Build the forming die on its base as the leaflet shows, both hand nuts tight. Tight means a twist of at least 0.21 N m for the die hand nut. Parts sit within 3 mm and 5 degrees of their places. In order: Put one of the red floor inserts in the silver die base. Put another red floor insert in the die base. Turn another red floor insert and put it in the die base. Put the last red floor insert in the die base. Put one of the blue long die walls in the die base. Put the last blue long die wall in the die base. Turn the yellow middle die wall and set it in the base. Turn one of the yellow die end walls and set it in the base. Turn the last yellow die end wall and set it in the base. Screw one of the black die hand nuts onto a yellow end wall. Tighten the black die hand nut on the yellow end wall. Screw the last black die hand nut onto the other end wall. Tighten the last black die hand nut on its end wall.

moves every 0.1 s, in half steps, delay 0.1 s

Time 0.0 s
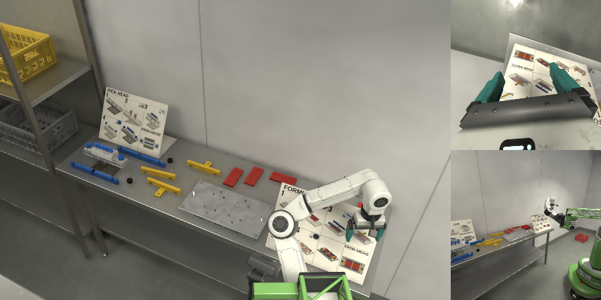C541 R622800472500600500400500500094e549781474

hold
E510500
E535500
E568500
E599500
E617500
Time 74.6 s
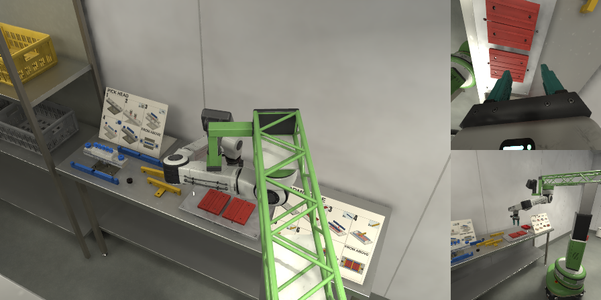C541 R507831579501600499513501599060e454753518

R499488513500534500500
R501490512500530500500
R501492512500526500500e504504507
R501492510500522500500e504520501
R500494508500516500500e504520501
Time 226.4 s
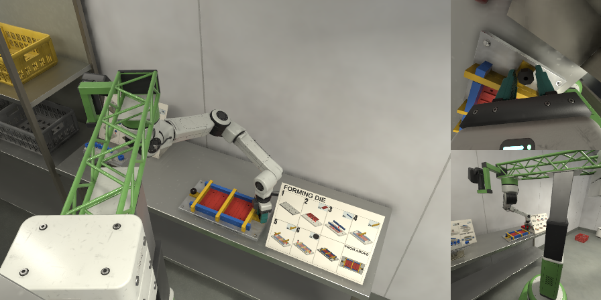C541 R539859547499600500529501404039e490764602

R500500500500406500500
R500498500500394500500e492514502
R500500500500392500500
R500500500500392500500e490518503
R499500498500392500500
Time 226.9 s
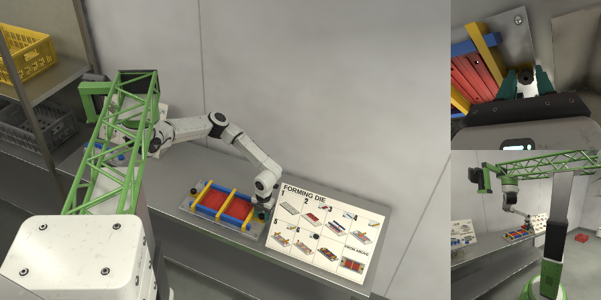C541 R539859547499600500590500457039e488768603

R500500500502392499500
R499500498500394500500e489520499
R500500500500394500500
R500500500500392500500e489520499
R500500500500392500500
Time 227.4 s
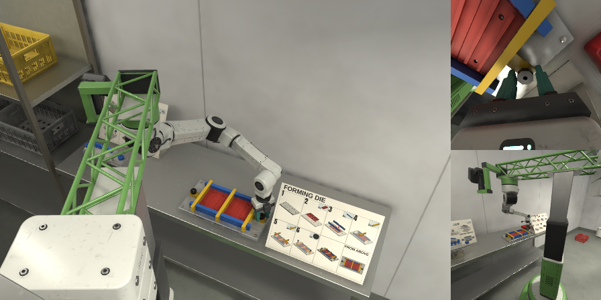C541 R539859546500600499586500551039e485773603

R500498500500392500500
R500500500500392500500e486526495
R500500500500392500500
R500500500500392500500e488526493
R498500499500392500500
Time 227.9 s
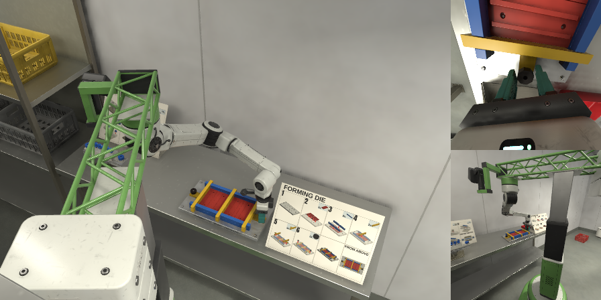C541 R539859546501600499495501600039e480782602

R499500498500394500500e485530491
R500500500500394500500
R500500500500392500500e485530490
R498500501500392500500
R500500500500392500500
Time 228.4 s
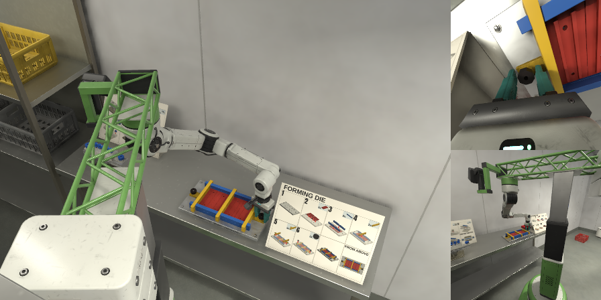C541 R539859546501600500420501559039e477788600

R500500500500396500500e483532484
R500500500500414500500
R500498500500438500500
R499500498500466500500
hold
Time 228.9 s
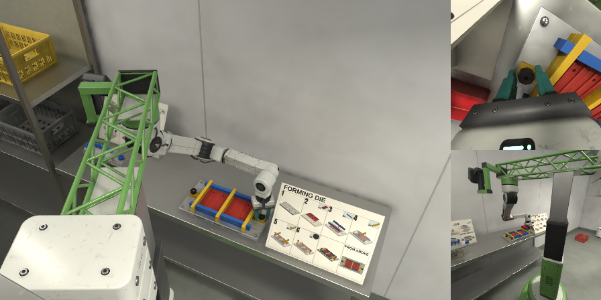C541 R539859546500600500402500481039e473796596

hold
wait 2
R500498500500500500460
R499498498
hold
hold
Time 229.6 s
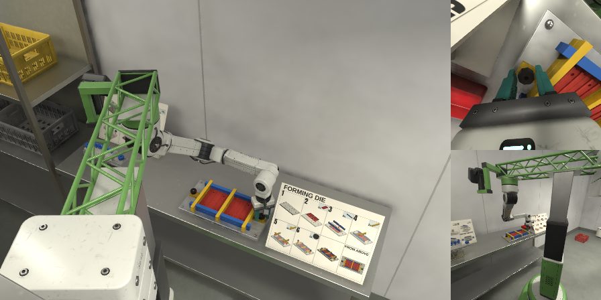C541 R539859546500600500403500476033e472797596

hold
hold
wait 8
R500500500500522500500
R500500500500548500500e511480511
R500500500500576500500
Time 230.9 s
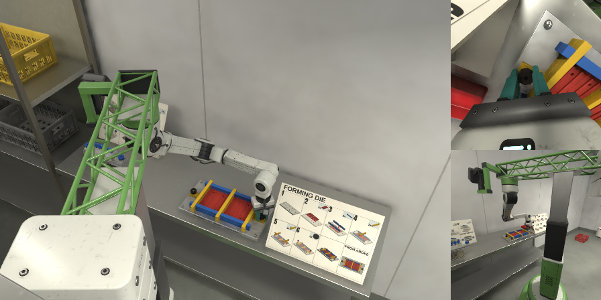C541 R539859546500600500402500481028e473796596

R500500500500596500500e519466518
R500500500500606500500
R500500500500608500500
R502500499500608500500e518464512
R502500499500606500500
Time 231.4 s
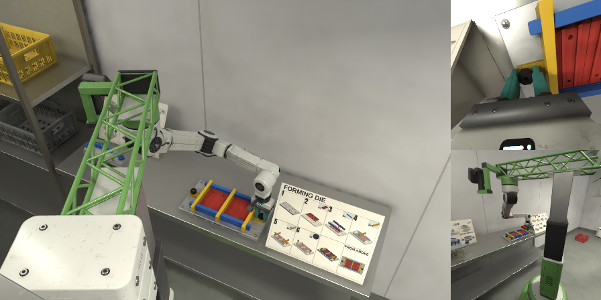C541 R539859546500600500421500561028e477789600

R502500499500606500500e519466509
R502500499500608500500
R502500499500608500500e518468506
R502500499500608500500
R502500499500608500500e516470504
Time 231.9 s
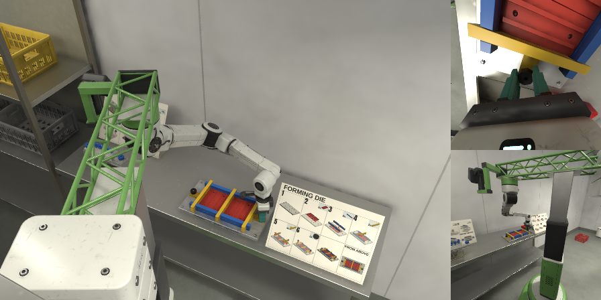C541 R538859546500600500516500599028e482778603

R502500499500608500500
R501500498500608500500e515472502
R501500498500608500500
R501500498500608500500
R501500498500608500500e514476498
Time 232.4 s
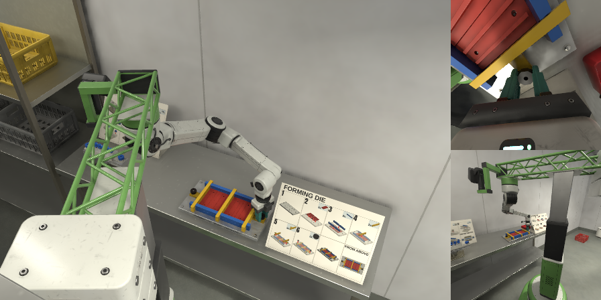C541 R538859547500600500587501550028e485773603

R501500498500608500500
R499500498500608500500e512478499
R499500498500608500500
R499500498500608500500e512480497
R499498498500608500500
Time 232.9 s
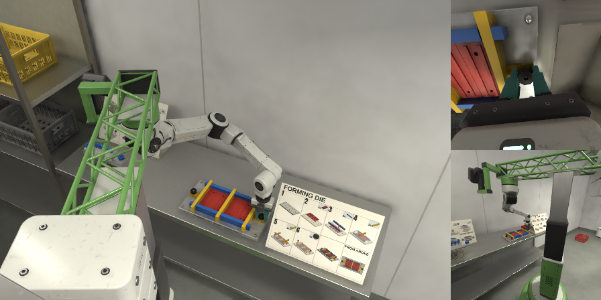C541 R539859547499600500590501456028e488767603

R499498498500604500500
R499498498500586500500e508486498
R499498498500562500500
R499498498500534500500
hold
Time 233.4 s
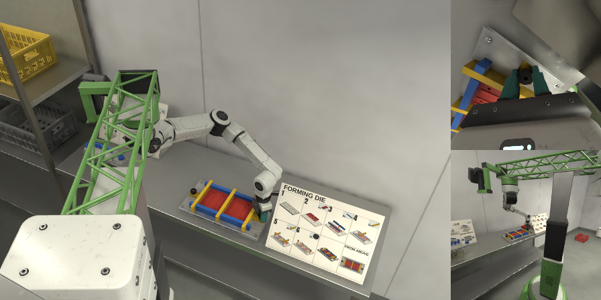C541 R539859547500600501529501404028e490764602

hold
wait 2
R499498498500500500514
R499498498500500500511
hold
hold
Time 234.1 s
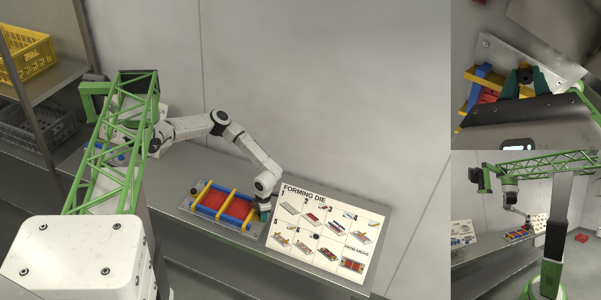C541 R539859546500600500523500403035e491764602

hold
hold
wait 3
R500500500500478500500
R500500500500452500500e498504501
R500500500500424500500
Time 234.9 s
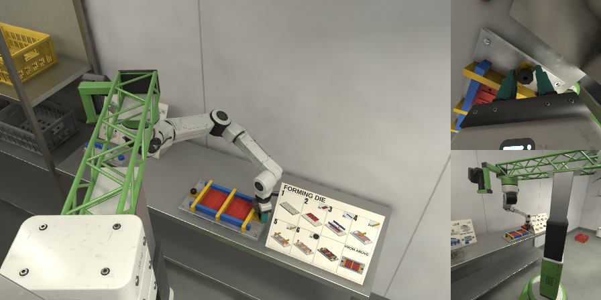C541 R539859546500600500534500406039e490764602

R500500500500404500500e492514502
R498500501500396500500
R500498500500394500500e492514502
R499498498500392500500
R500498500500392500500e488518503
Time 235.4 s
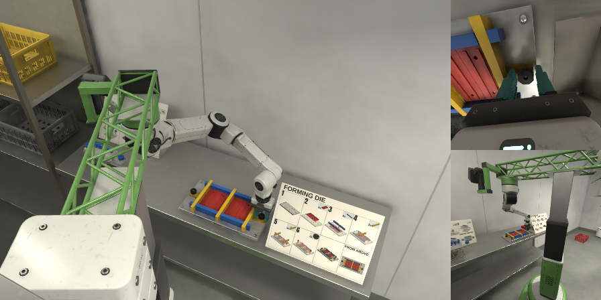C541 R539859546500600500597500476039e488768603

R500500500500392500500
R500500500500392500500e490520501
R500500500500392500500
R500500500500392500500e487522499
R499500498500394500500
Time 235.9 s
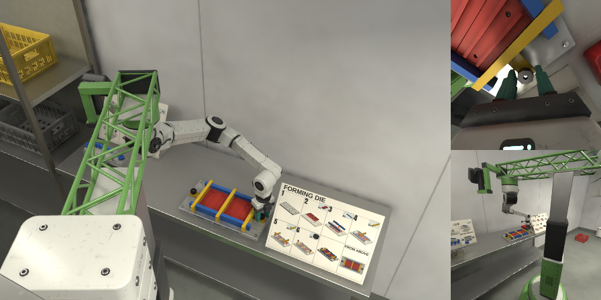C541 R539859546500600499580501560039e485773603

R499500498500394500500e487524497
R498500501500392500500
R500500500500392500500e487524497
R500500500500392500500
R500500500500392500500
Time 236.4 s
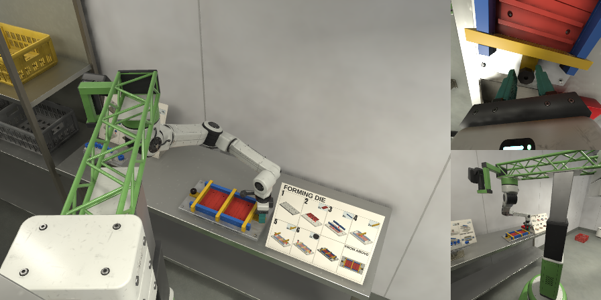C541 R539859546500600499495501600039e481780603

R500500500500392500500e485530491
R500500500500392500500
R500498500500394500500e485528490
R500498500500394500500
R500500500500392500500e484532486
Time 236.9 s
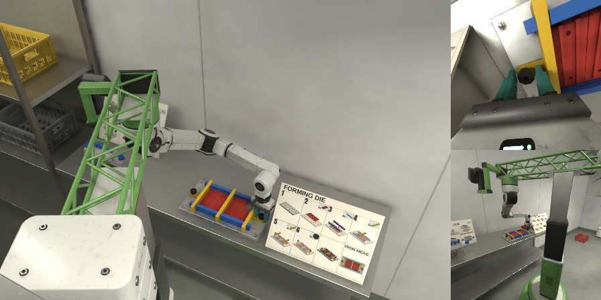C541 R539859546501600500410501543039e476790600

R498502501500396500500
R500500500500414500500
R499498498500438500500e491518490
R499498498500466500500
hold
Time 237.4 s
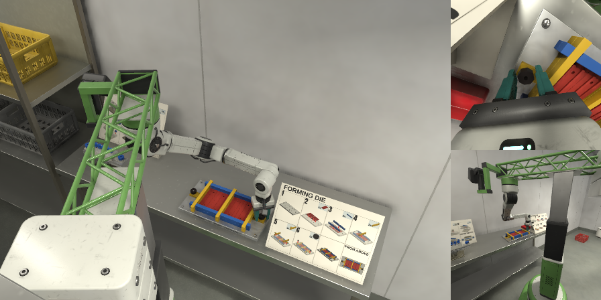C541 R539859546500600500402500478039e473796597

R500500500
hold
hold
R500500500500500500460
hold
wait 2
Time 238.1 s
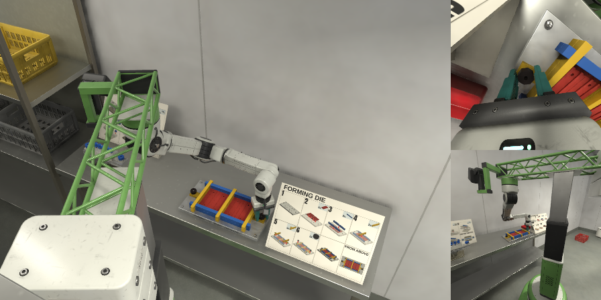C541 R539859546500600500403500476031e473796597

hold
hold
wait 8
R500500500500522500500
R500500500502548499500
R500500500502576499500e516472512
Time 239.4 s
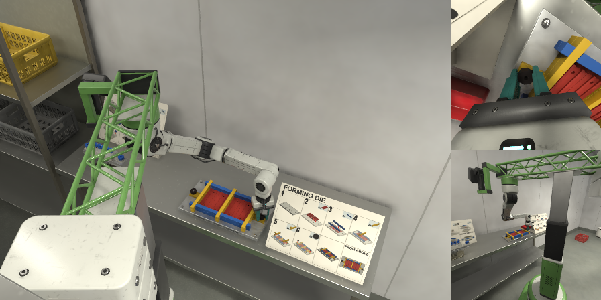C541 R539859546500600500401500487028e473795597

R500500500500594500500
R500500500500604500500e519464516
R500500500500608500500
R500500500500608500500e520464513
R500500500500608500500
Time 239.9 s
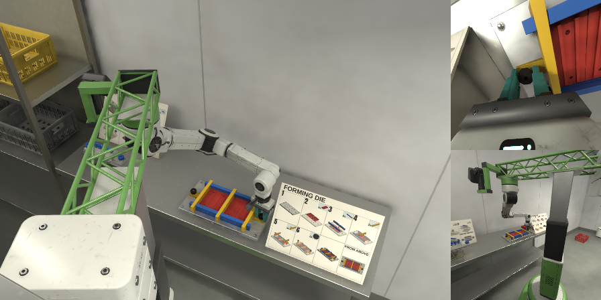C541 R539859546500600500427500568028e477788600

R500500500500608500500
R500500500500608500500e517468508
R500500500500608500500
R500500500500608500500
R500498500499608498500e516472504
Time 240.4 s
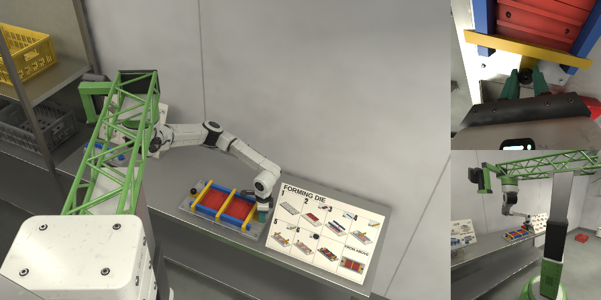C541 R538859546500600499516501599028e482779602

R500498500500606500500
R500498500500606500500
R500498500499608498500e513474501
R500498500500608500500
R500498500500608500500
